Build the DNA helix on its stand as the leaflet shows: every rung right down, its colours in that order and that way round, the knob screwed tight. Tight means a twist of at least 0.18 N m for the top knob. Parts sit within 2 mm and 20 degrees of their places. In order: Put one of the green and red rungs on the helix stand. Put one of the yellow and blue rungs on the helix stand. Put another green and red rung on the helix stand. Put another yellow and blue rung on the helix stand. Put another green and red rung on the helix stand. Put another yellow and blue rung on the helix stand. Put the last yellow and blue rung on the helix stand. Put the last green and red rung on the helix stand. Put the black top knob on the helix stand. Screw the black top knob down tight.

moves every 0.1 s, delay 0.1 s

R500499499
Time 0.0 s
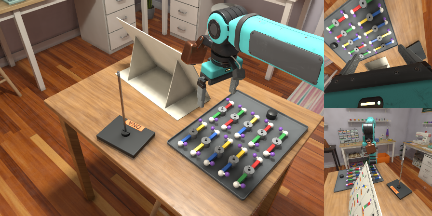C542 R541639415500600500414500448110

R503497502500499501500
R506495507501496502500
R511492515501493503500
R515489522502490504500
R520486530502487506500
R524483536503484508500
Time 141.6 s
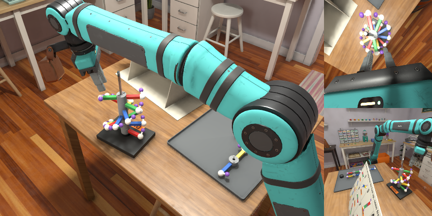C542 R454631423524597502508500400031

R509475450500482500500
R524486449500481500500
R539498455500482500500
R548505461500483500500
R553512469500485501500
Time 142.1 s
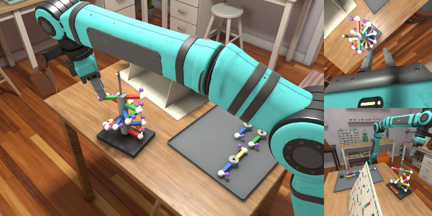C542 R461624403523597508533500406031

R555515473500486501500
R556518478500488500500
R557520481499489500500
R557522484499490500500
R558523487499490500500
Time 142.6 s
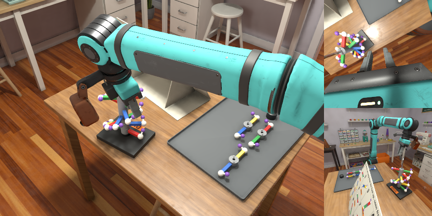C542 R484632392521597513551500414031

R558524490500491500500
R558525492500492500500
R557527494500493500500
R557528496500493500500
R556530497500493500500
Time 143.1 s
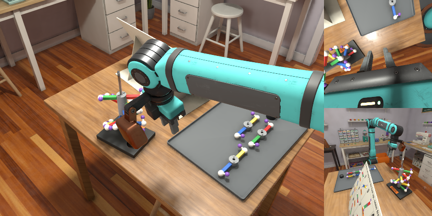C542 R508643388519597515562500421031

R556531498500494500500
R555533499500495500500
R553535501500496500500
R551537503500497500500
R548539504500497500500
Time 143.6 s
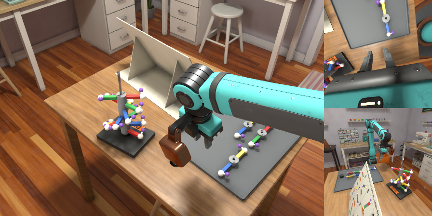C542 R532658388517597516568500427031

R545542505
R542544506
R534543506
R525539505
R515531502
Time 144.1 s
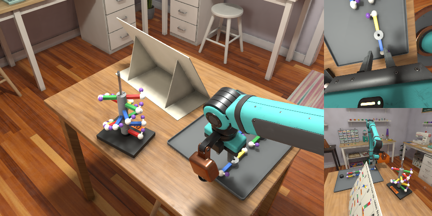C542 R549677390517597516570500428031

R508525500
R504520500
R502519499
R501516500
R500514499
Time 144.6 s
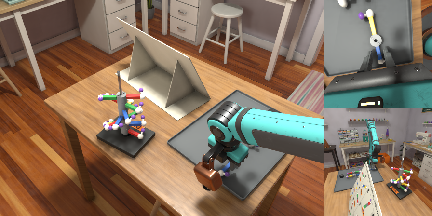C542 R552687391517597517570500428031

R500509499
R500506499
hold
hold
hold
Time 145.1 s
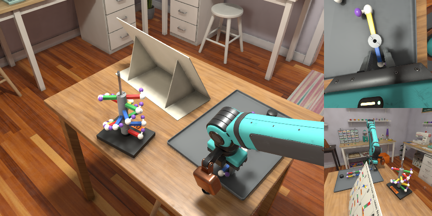C542 R552691391517597517570500428031

R500499499501500500469
hold
hold
R501499500500500500500
hold
hold
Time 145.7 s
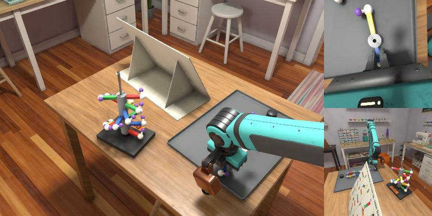C542 R552691391517597517570500428011

hold
hold
hold
R500499499
R499500499
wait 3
R500495499
R500489499
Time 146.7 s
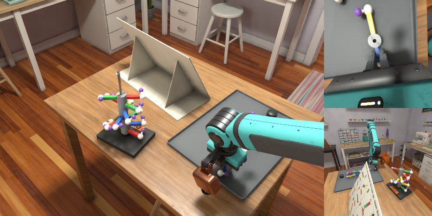C542 R552691391518597517570500428011

R499479499
R498472499
R495464499
R492458499
R487450500
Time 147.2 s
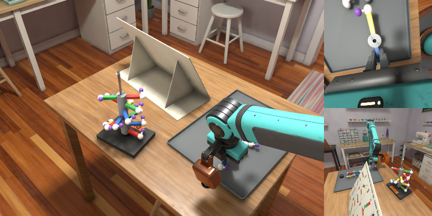C542 R551681391517597517570500428011

R482445500
R477443502
R473443503
R468446504500501500500
R464448505
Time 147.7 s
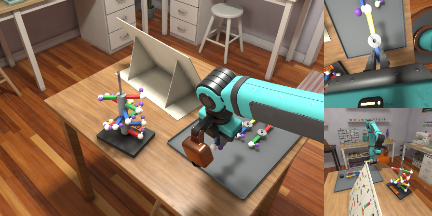C542 R542658392517597517570500428011

R461452507
R459454509500501500500
R457457510500502500500
R455460512
R453463513
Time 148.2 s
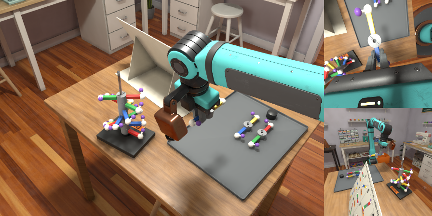C542 R525638395518597517568500427011

R451465515500501500500
R450467516500502500500
R449470518
R448474519500502500500
R447476521
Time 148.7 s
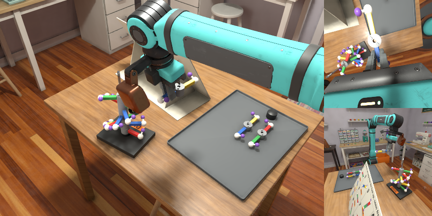C542 R503624402518597516567500425011

R446479523501502500500
R446481524501502500500
R446486525
R447490526500502501500
R451495525500502501500
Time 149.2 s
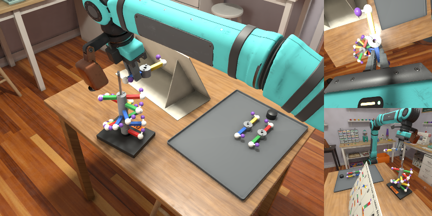C542 R480616413519597516564500423011

R456499523
R465504519501501500500
R472508515501501500500
R483510510
R491509505
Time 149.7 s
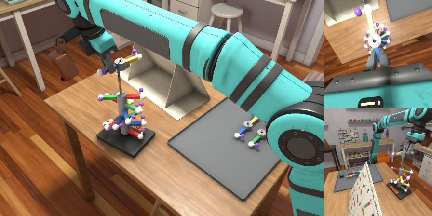C542 R463617422519597516563500422011

R498507502
R500504500
hold
hold
hold
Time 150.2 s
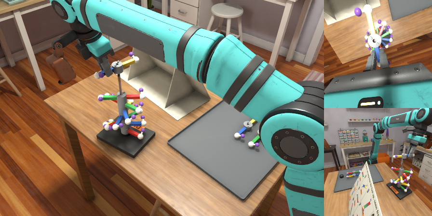C542 R461620422519597516562500422011

hold
hold
R502498500
R503498500
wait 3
R501500500
R502501500
R502503499
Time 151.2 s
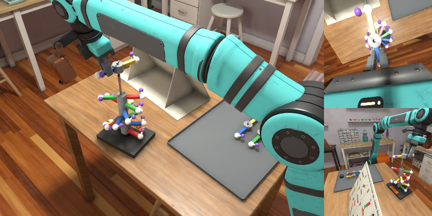C542 R461620423519597516562500422011

R502504499
R501505499
R501505500
R501505500
R501504500
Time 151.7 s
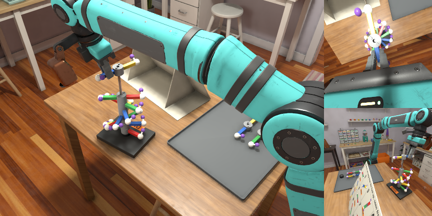C542 R461622422519597516562500422011

R501502499
R501501499
hold
hold
hold
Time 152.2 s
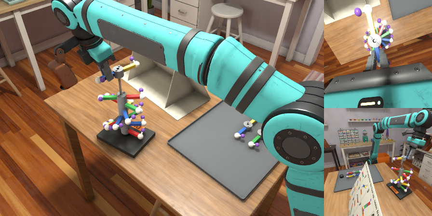C542 R461624422519597516562500422011

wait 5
R502499500
hold
R502500500
R502501500
R501502500
R501503499
R501503499
R502503499
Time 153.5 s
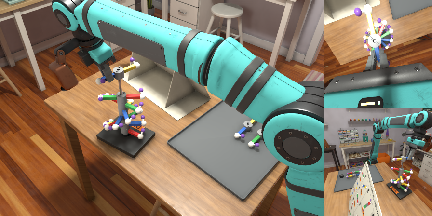C542 R461625422519597516562500422011

hold
hold
R501498500
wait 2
R501500500
R502502500
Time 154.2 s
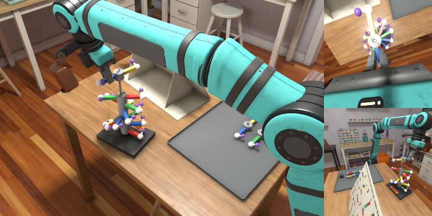C542 R461626422519597516562500422011

R502505500
R502507500
R501509500
R501512500
R501516500
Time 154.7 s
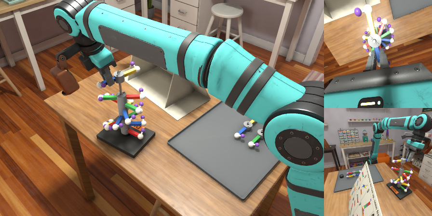C542 R461629422519597516562500422011

R501519500
R501521500
R501520500
R501516500
R502512500
